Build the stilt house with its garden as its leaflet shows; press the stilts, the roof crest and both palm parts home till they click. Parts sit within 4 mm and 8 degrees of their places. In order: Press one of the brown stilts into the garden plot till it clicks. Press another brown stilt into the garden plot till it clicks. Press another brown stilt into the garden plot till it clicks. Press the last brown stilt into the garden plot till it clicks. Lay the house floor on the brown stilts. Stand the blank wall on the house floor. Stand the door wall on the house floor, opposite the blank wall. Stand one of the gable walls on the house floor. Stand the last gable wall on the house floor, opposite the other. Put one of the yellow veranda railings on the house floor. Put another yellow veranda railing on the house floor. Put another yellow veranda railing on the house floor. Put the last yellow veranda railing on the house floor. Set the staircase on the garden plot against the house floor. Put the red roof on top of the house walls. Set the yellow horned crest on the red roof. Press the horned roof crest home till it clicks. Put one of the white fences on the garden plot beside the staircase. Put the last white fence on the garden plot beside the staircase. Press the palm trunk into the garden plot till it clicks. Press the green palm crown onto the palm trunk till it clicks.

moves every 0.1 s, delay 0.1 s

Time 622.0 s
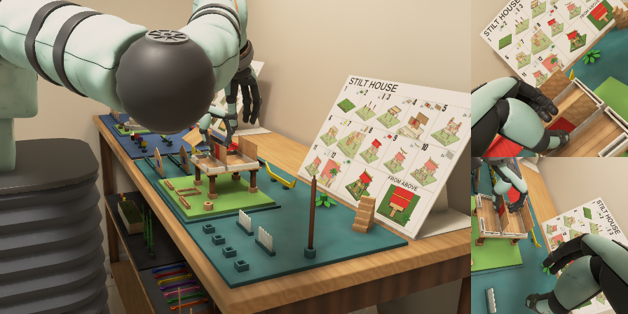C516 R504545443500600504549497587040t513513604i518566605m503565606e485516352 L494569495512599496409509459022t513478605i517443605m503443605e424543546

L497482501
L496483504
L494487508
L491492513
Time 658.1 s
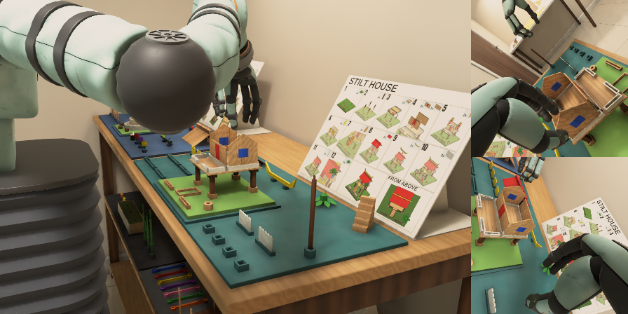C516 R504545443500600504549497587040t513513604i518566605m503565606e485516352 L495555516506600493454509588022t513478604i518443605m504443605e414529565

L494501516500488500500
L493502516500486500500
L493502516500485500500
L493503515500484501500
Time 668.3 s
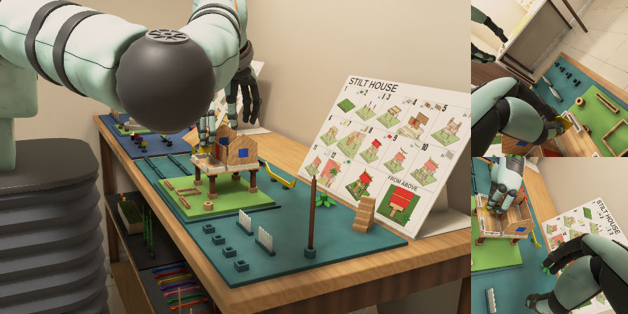C516 R504545443500600504549497587040t513513604i518566605m503565606e485516352 L488566482503600494461507592000t513468604i517458605m504456605e423535554

L507499489
L506500490
L505501491e506505490
L505501492
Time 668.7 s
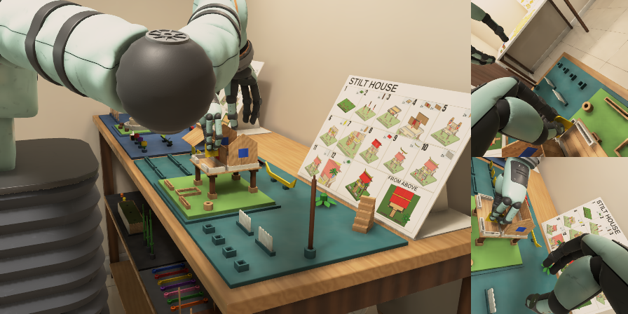C516 R504545443500600504549497587040t513513604i518566605m503565606e485516352 L492567477503600494461507592000t513468604i517458605m504456605e427535550

L503502494
L502504496
L501505498
L499504499
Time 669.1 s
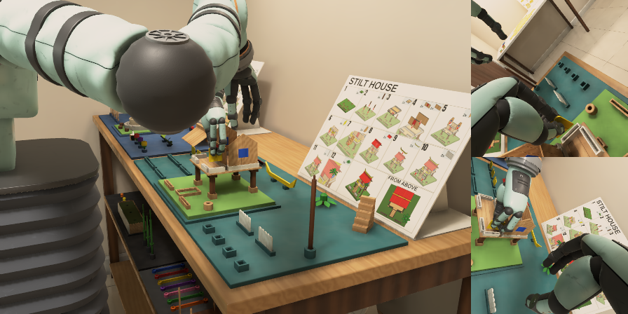C516 R504545443500600504549497587040t513513604i518566605m503565606e485516352 L493569475503600494461507592000t513468604i517458606m504456605e428537547

L498503500
L498502501
hold
L499499500
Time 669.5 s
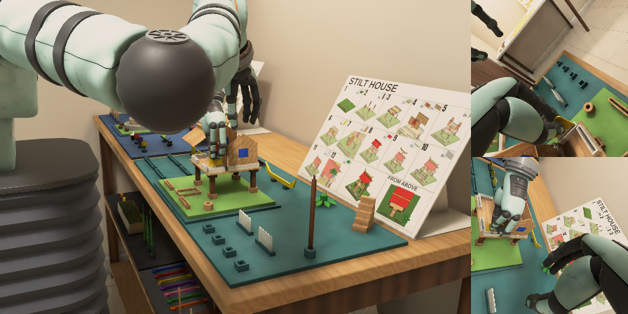C516 R504545443500600504549497587040t513513604i518566605m503565606e485516352 L493571475503600494460507592000t513468604i517458606m504456605e427538547

hold
hold
L500499500499499500500
L500500500499497500500
L500500500499496500500
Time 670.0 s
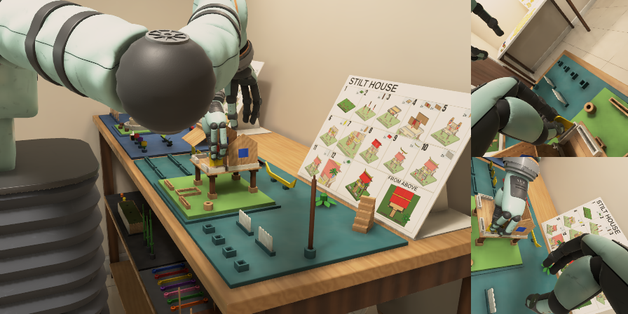C516 R504545443500600504549497587040t513513604i518566605m503565606e485516352 L494571475503600493459507591000t513468604i517458606m504456605e427538547

L500500501500496501500
hold
L499499500500499500500
hold
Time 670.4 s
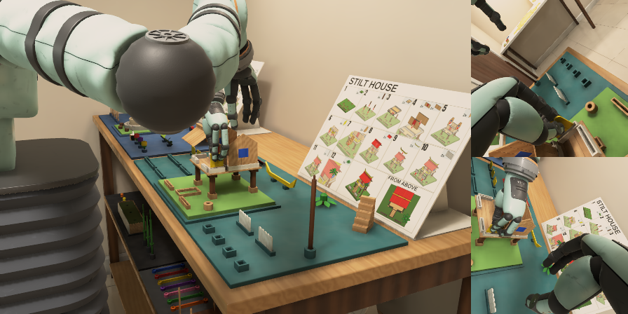C516 R504545443500600504549497587040t513513604i518566605m503565606e485516352 L494571475502600493455507589000t513468604i517458606m504456605e427538547

hold
L499499501500501500500
L499499500501502501500
L498499500
hold
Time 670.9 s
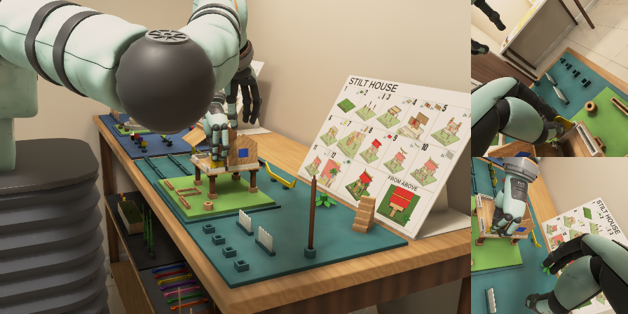C516 R504545443500600504549497587040t513513604i518566605m503565606e485516352 L494571475501600494456506590000t513468604i517458606m504456605e428538547

L499500501
L499501500
hold
Lt500491497
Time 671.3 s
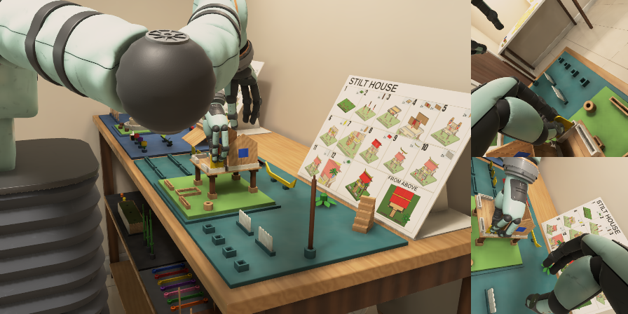C516 R504545443500600504549497587040t513513604i518566605m503565606e485516352 L494572475501600494456506590000t513468604i517458606m504456605e428538546

L499499501
hold
hold
hold
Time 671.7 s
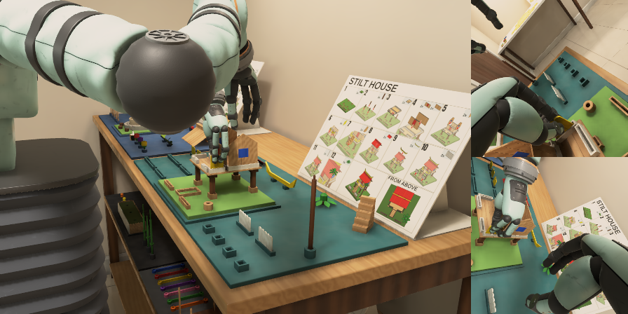C516 R504545443500600504549497587040t513513604i518566605m503565606e485516352 L494572475501600494456506590000t512468604i517458606m504456605e428538546

L498499501500500499500
L498500501
L499501500
L499501500
L499501500
